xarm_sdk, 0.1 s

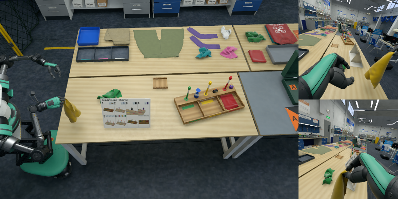R 512 -80 417, 45 46 -77, 89 -20 41, 0, tips 13 39 125, 17 51 125, 6 45 63, -10 43 56, -22 42 50. L 480 207 369, 4 -77 -63, -99 4 -11, 17, tips 15 -25 124, 15 -69 126, 6 -43 74, -10 -41 66, -21 -39 59. Base. Camera 832 -1079 1725, 19 50 -84, 94 -34 0
right.set_servo_cartesian([511.6, -79.6, 417.1, 152.0, -29.9, 92.4])
right.set_gripper_position(0)
right.move_thumb(13.3, 38.7, 124.9)
right.move_index(17.0, 50.7, 125.4)
right.move_middle(6.0, 45.0, 62.6)
right.move_ring(-10.4, 42.9, 55.8)
right.move_little(-21.9, 41.8, 50.4)
left.set_servo_cartesian([480.1, 206.6, 368.6, -170.2, -49.9, -99.9])
left.set_gripper_position(146)
left.move_thumb(14.7, -24.6, 124.3)
left.move_index(15.5, -68.9, 125.5)
left.move_middle(6.1, -43.4, 74.3)
left.move_ring(-10.0, -40.5, 66.2)
left.move_little(-20.9, -39.5, 59.3)
base.move(0.0, 0.0, 0.0)

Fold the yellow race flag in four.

right.set_servo_cartesian([512.5, -80.5, 416.5, 152.1, -29.9, 92.3])
right.move_thumb(20.1, 78.1, 103.6)
right.move_index(24.8, 13.2, 101.5)
right.move_middle(6.0, 44.8, 63.2)
right.move_ring(-10.6, 43.0, 55.8)
right.move_little(-21.2, 41.2, 50.9)
left.set_servo_cartesian([481.0, 205.9, 368.3, -170.3, -49.9, -99.8])
left.set_gripper_position(149)
left.move_thumb(14.8, -23.9, 124.3)
left.move_index(15.4, -69.1, 125.5)
left.move_middle(6.1, -43.3, 74.3)
left.move_little(-21.2, -39.5, 59.1)
base.move(13.9, 50.4, -4.5)
